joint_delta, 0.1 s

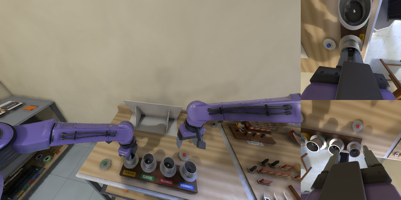R joints 165 41 18 129 -33 -70 63, 391 -242 245, 0 0 -100, 0 -100 0, 74. L joints 112 22 60 107 -54 -76 -20, 434 43 138, 0 0 -100, -89 46 0, 21. Torso joints 760. Base. Camera 137 -16 713, 80 -14 -58, -18 -98 0

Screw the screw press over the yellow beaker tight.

R500500500500499501500500 L558464439500537569842500 B500500500
